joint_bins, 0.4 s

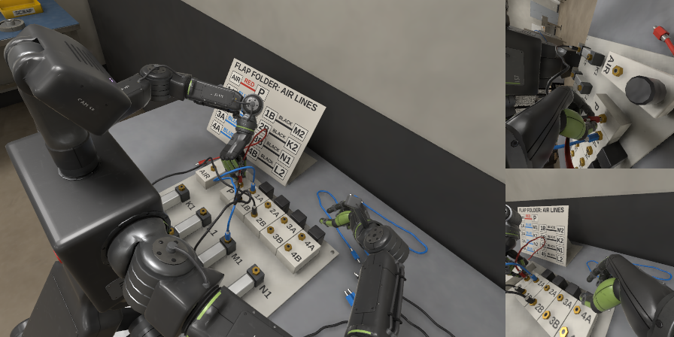R joints 62 74 -66 101 118 -44 11, 478 -247 159, -16 66 -73, 97 24 0, 14, tips 15 27 124, 15 67 125, 6 44 74, -10 40 66, -22 39 60. L joints 83 26 -94 76 -52 92 28, 428 58 83, -2 -52 -86, 99 -15 7, 1, tips 13 -35 124, 17 -56 125, 7 -45 63, -10 -43 55, -22 -42 50. Torso joints 416. Base. Camera -21 -477 826, 48 51 -71, 76 -64 6

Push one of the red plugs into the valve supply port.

128 128 128 128 128 128 128 37 128 128 128 128 128 128 128 128 128 128 128 128 128 128 128 128 126 128 127 128 127 129 0 128 128 128 128 128 128 128 128 128 128 128 128 128 128 128 128 128 128 128
